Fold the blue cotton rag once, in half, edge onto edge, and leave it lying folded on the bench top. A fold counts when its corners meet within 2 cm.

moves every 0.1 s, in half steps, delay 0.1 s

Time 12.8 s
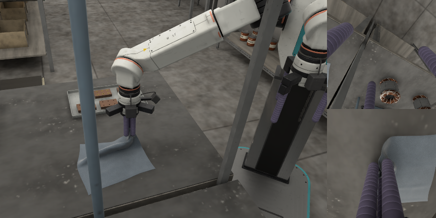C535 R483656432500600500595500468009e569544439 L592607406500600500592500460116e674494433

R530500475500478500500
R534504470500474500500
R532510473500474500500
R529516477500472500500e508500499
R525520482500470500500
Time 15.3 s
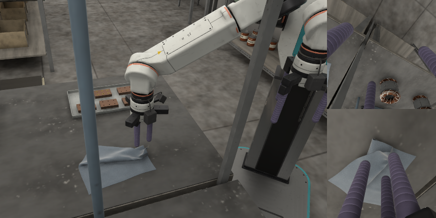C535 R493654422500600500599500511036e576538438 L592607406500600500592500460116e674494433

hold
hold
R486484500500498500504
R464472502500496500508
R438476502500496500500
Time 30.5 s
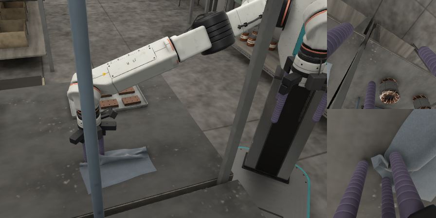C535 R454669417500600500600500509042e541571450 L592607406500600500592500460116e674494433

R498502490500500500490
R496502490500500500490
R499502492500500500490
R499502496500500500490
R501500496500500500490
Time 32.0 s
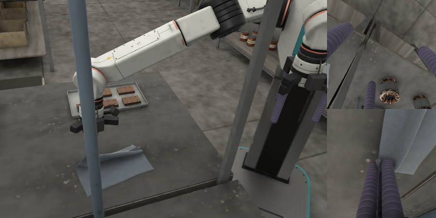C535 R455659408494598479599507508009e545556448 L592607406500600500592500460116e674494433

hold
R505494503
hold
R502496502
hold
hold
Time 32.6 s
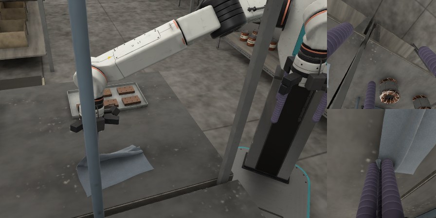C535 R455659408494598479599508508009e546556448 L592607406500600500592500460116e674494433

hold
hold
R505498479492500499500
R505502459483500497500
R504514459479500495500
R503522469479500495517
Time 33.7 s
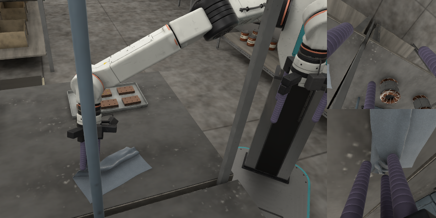C535 R455661399498593464600505507032e541558451 L592607406500600500592500460116e674494433

R502474500
R502462502
R502452502
R504464501
hold
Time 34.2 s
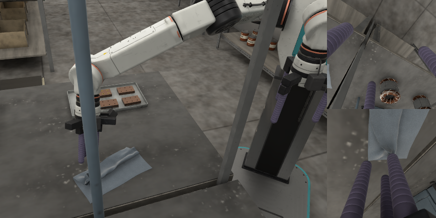C535 R455653398498593464600505507032e543553450 L592607406500600500592500460116e674494433

hold
hold
hold
hold
R519484515506500499497
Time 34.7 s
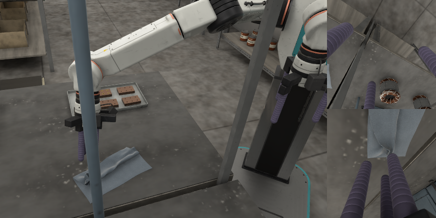C535 R455651398498593464600505507032e543553450 L592607406500600500592500460116e674494433

R535472531514502498493e526472488
R556476546516504497500e544460481
R572488559518502497496e557460477
R580498566518502497500e561466476
R580502568518502497497e561472478
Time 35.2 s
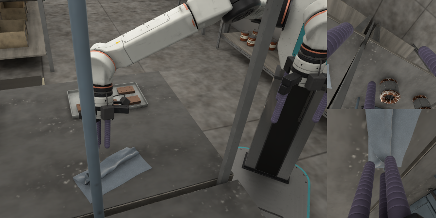C535 R466648407499597474600502505021e553543446 L592607406500600500592500460116e674494433

R578504568520502497500e558478481
R575504565520502497496
R563504553519502495500
R547502539517502495500
R526500522512502498500
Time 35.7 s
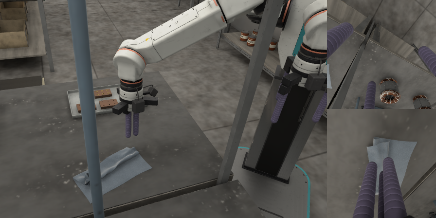C535 R487649425502600492600499503014e572536440 L592607406500600500592500460116e674494433

R509498509506500499500
hold
hold
hold
hold
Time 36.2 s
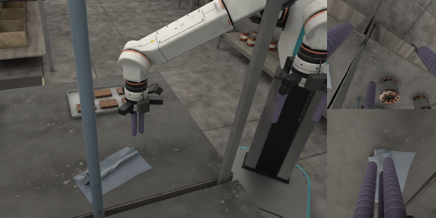C535 R489649427502600496600498503014e573536440 L592607406500600500592500460116e674494433

R502498502
R502500500
hold
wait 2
R500506502494508511500
R498514500488514524500
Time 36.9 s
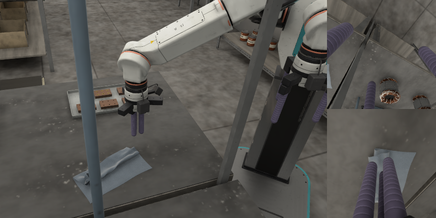C535 R489650426501600495600499502014e574536439 L592607406500600500592500460116e674494433

R498518502486518529500
R496520503486518529500e528496496
R494526503486516529500e509484505
R494528503486516529500e499482508
R496524503488516524500e495488507
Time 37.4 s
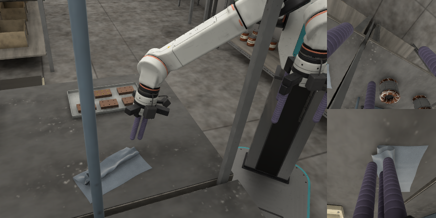C535 R487656427477596485597521486014e580534439 L593607406500600500592500460116e674494433

R498516502491512520500e496496503
R500514502493510517500e498502498
R500510502494508513500e487494506
Re468480517
Re458470527
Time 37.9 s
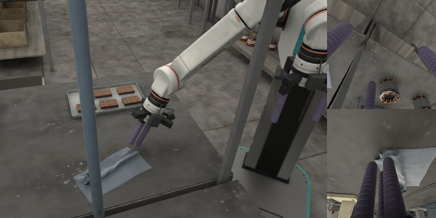C535 R486662427458589482589537473014e577530442 L592607406500600500592500460116e674494433

R502496502e454470530
Re456474529
Re460478527
Re461484524
Re463486524
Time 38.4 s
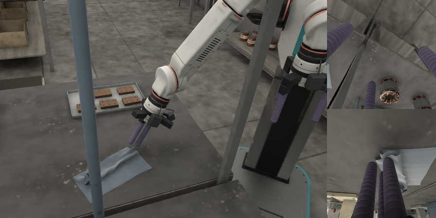C535 R486662427458589481589537473014e569524447 L592607406500600500592500460116e674494433

hold
Re476494516
Re473492519
hold
Re482498511
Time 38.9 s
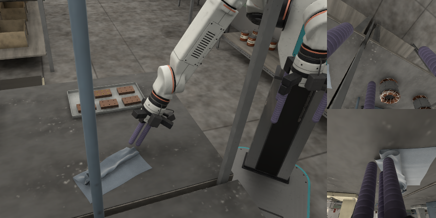C535 R486662427458589481589537473014e563520452 L592607406500600500592500460116e674494433

hold
Re484498511
hold
Re485500508
hold
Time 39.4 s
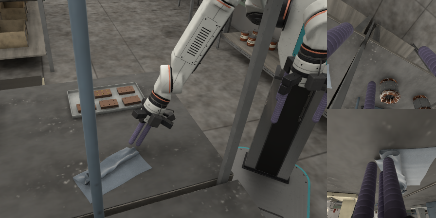C535 R486662427458589481589537473014e560519455 L592607406500600500592500460116e674494433

hold
Re487502506
R502500502498502502500
R500508502494508511500
R498514502489514522500e575556427
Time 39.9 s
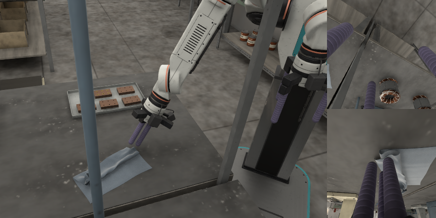C535 R486662427456588481588538471014e562521452 L592607406500600500592500460116e674494433

R498512498488516528500e593572420
R496508501488516526500e590576431
R498504500491510518500
R500502500
R503500495
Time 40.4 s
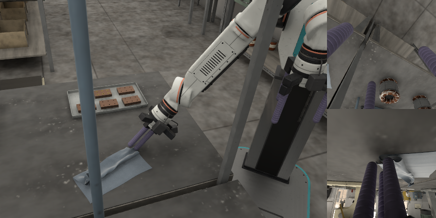C535 R485665427438576480575550457014e579535439 L593607406500600500592500460116e674494433

R504498489
R506498485491500493500
R508500485482500489500
R505500491482500487500
R503498495484498488500
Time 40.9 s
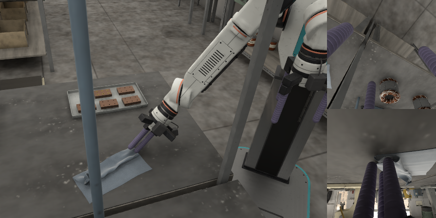C535 R486666424442577474577543453014e570531443 L592607406500600500592500460116e674494433

R504498497484498488500
R504500497482500489500
R504500499480500487497
R504500499480500487500
R502500500489498492500
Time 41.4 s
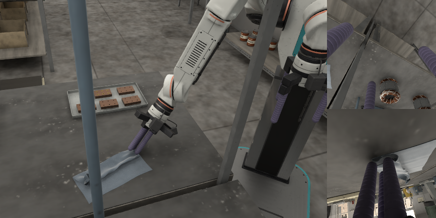C535 R486667423450577462581527448014e556526452 L592607406500600500592500460116e674494433

R502498500495498497500
R504496499
hold
hold
hold
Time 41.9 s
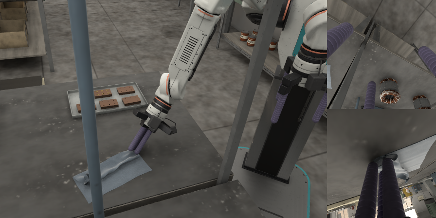C535 R486667423453577457582521447011e550525457 L592607406500600500592500460116e674494433

hold
hold
R501486504
R501478506502500500500
R501482506513498492503
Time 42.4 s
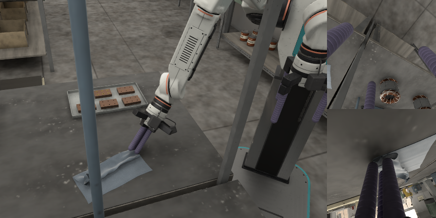C535 R486666423453577457582521447011e550524458 L592607406500600500592500460116e674494433

R501490506526496484500
R501494506529496481500
R501496506529498479500
R499496504531498481500
R499496504531496481500
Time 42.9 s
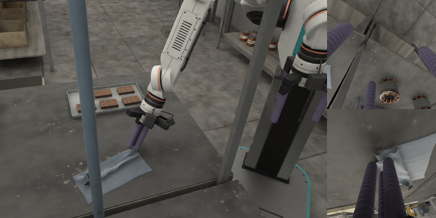C535 R486664424466590473587519454014e545518467 L592607406500600500592500460116e674494433

R503498506529496479500
R501500508531496479500
R501502508531496481500
R501502506529496481500
R503500504520496487500
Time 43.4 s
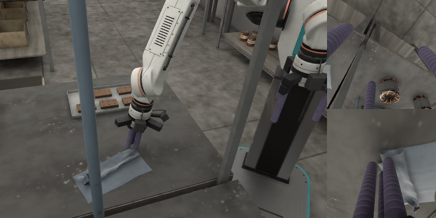C535 R485664425484599500591514462014e536524472 L592607406500600500592500460116e674494433

R503498504509498494500
hold
hold
R502508502500494498500
R503518504499488496500
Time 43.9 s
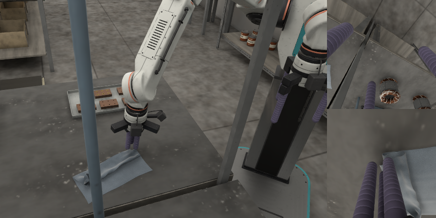C535 R485665426491599509593512465014e533529471 L592607406500600500592500460116e674494433

R503518504501490496500
R502510500
R502502500500492500497
R502500500500484500496
R502500498500474500509
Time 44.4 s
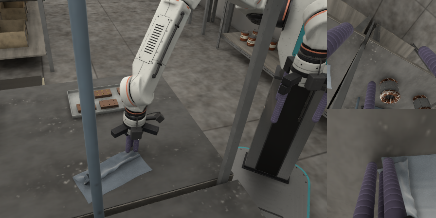C535 R485668426493599509596509475009e531531472 L592607406500600500592500460116e674494433

R502500498498466500500
R501500496498464502500
R501500496500462502500
R503500495500462500500
R503500495500462500500
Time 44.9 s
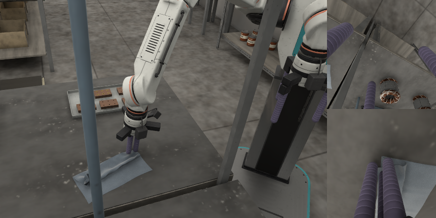C535 R485668425490599506599510504012e529531475 L592607406500600500592500460116e674494433

R504500497500462500500
R504500497500462500500
R504500497500462500500
R504500497498466502500
R504500499498480502500
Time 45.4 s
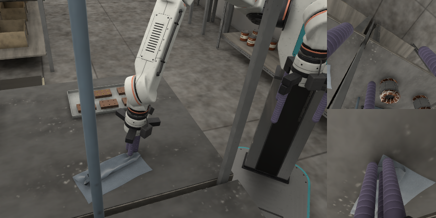C535 R485668423489599503592509539012e526532479 L592607406500600500592500460116e674494433

R504500499500492500500
hold
hold
R504500501500484500500
R506500499502468500500e484516515
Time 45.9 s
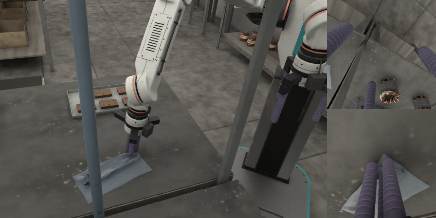C535 R485668423489599501588509547012e525532480 L592607406500600500592500460116e674494433

R506502499502464500500
R506500497500464500505
R506500497500464502500
R505500495500462502509
R505500495500462502500
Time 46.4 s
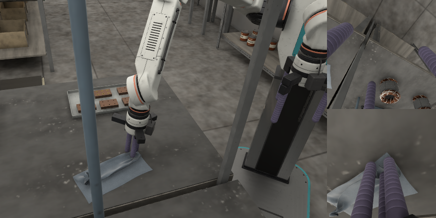C535 R486668422489599499568509573017e522533485 L592607406500600500592500460116e674494433

R506500497500464502507
R505500495501466504500
R505500495501464506510
R505500491501464506500
R506500489499466506508
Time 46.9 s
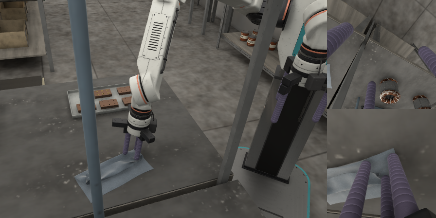C535 R487668420487599495535509593038e520535488 L592607406500600500592500460116e674494433

R506500487497468509500
R506500489499472508500e496508501
R505500493499482504500e494510501
R504500497
hold
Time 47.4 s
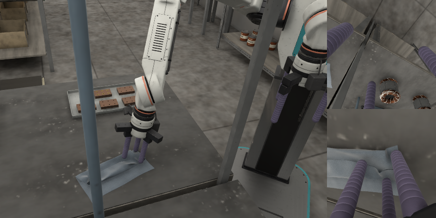C535 R487668417483598491512511599046e519535489 L592607406500600500592500460116e674494433

hold
R504498501489500496500
R504496501478498491490
R503496506479496493490
R506498509483494497490
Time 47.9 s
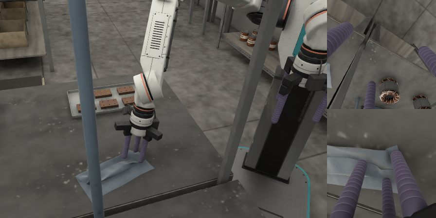C535 R487667417486598484511518598046e517536495 L592607406500600500592500460116e674494433

R506500509488494500490
R506500509492494501490
R506502509494496503500
R505500507496498503497
R503500506500500502500
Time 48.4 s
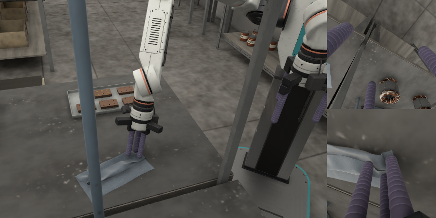C535 R488667419487595473506528596023e515535503 L592607406500600500592500460116e674494433

hold
hold
hold
R502488502
R502478502500498502500
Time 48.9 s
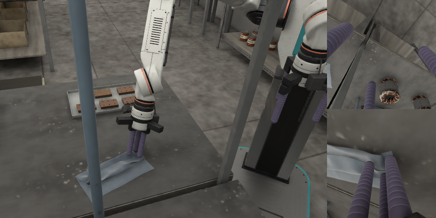C535 R488667419487595473506528596023e515535502 L592607406500600500592500460116e674494433

R499476496505484503500
R496480490509470505503
R494484487511466504500
R492488489513466504500
R492490489513466504500
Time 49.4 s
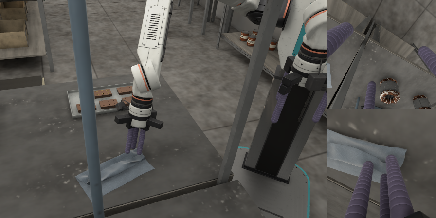C535 R486662417489597478484521597026e514538504 L592607406500600500592500460116e674494433

R494492489511466506500
R494496489511464506500
R494498489511468504500
R497498494507480503500
hold
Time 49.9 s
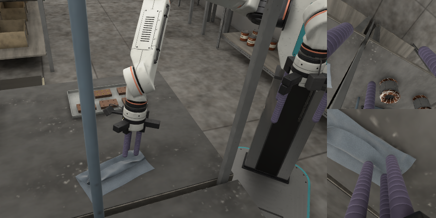C535 R484662414491598485456510589026e513541501 L592607406500600500592500460116e674494433

hold
hold
R508500509498512498490e498504502
R513506516496520499500e497502509
R514510522494522499500e499494508
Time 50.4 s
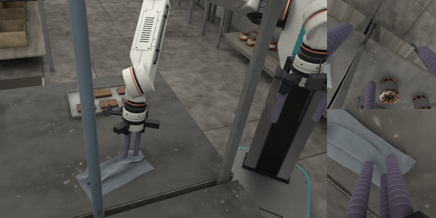C535 R484662414491598485456509589026e513541501 L592607406500600500592500460116e674494433

R515510520494524499500e503490504
R515514520496524499500
R513516518496522499500
R508516513498514500500
R505514505500504500508
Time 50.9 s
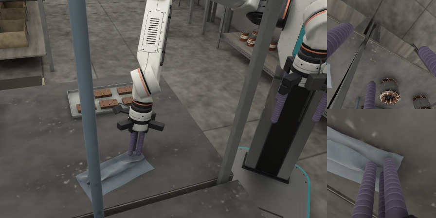C535 R488667420488598482478515596016e514538502 L592607406500600500592500460116e674494433

R504506499
R504500497500500502518
R503502495
R505502493502500502515
R506502489
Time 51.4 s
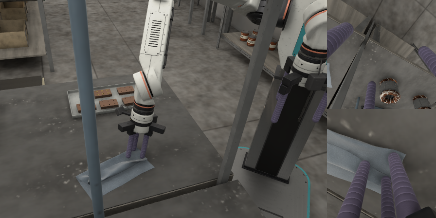C535 R488668419487598483478514597037e514538500 L592607406500600500592500460116e674494433

R506502487502500502517
R508502485
R508502485502500502517
R507502483
R506502485500500500513
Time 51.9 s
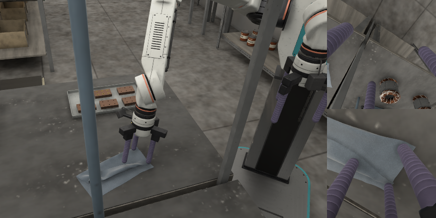C535 R489667415486598485478512597083e516538495 L592607406500600500592500460116e674494433

R506500485
R506500487498500500505
R506500487
R505500491498498498504
R505496493491498493500
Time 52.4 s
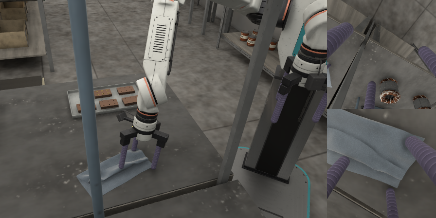C535 R490667410485598486478511597105e517538491 L592607406500600500592500460116e674494433

R503492495486500490500
R502494498491500491500
hold
hold
hold
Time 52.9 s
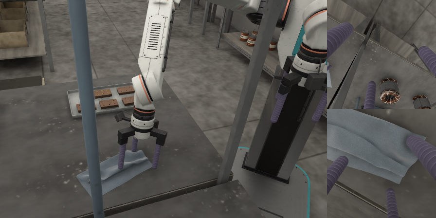C535 R490666410490598481479517596105e515540495 L592607406500600500592500460116e674494433

R500484498496500503500
R493470497497502507470
R478458491497502507500
R459454486497502507460
R438464478499502508474
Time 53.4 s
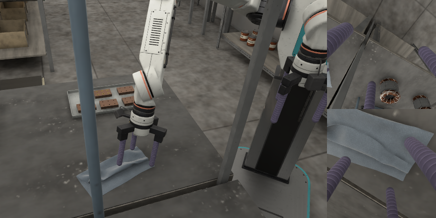C535 R487661408487597479479518596086e516537496 L592607406500600500592500460116e674494433

R423478472499502508481e495532481
R418492469499502506500
R418498471499502506485
R422500470497502509500
R429502475498502511486
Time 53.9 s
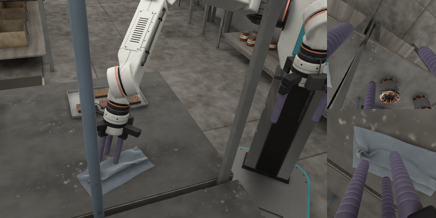C535 R466656401481596479480517597030e515545491 L592607406500600500592500460116e674494433

R444504479497502509500
R461502484497502509500
R481500493
hold
R502496502
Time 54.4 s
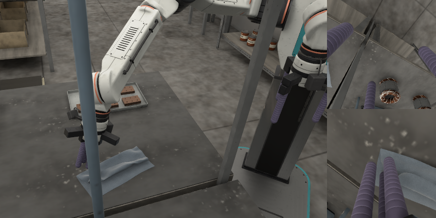C535 R452658396475594479481517597016e516553484 L592607406500600500592500460116e674494433

hold
R502500502500502502500
R507510507505510503500
R510522513509518507500
R510528515509522509500
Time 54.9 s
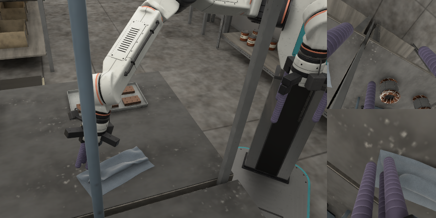C535 R452659396473594481484515597016e517552483 L592607406500600500592500460116e674494433

R510530513509522509500
R512520502507514505500
R515510490500504502500
R511506490487500494500
R507504495475500486500
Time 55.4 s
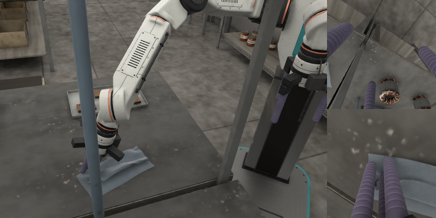C535 R455666397466593491497509600016e522553474 L592607406500600500592500460116e674494433

R504502499475500484500
R504502499480498487509
R504500497
R503498495498500500523
R505498491503500504500
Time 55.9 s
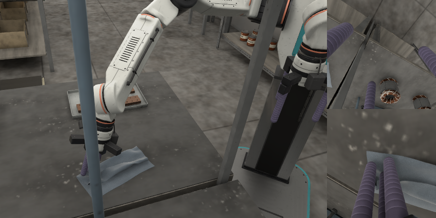C535 R455667396476593474499527596017e516555484 L592607406500600500592500460116e674494433

R505502491507500503518
R504502487506500501500
R504504487504500501517
R504502485502500502500
R504502487502500502517
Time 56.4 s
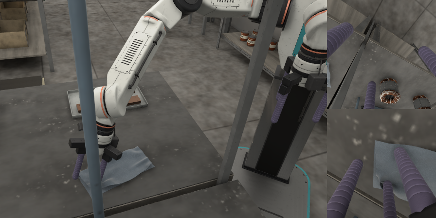C535 R455666391473594478498522597071e519557477 L592607406500600500592500460116e674494433

R503500483502500502500
R504502485502500502515
R505500483
R504502485500500500508
R504500485498500500500
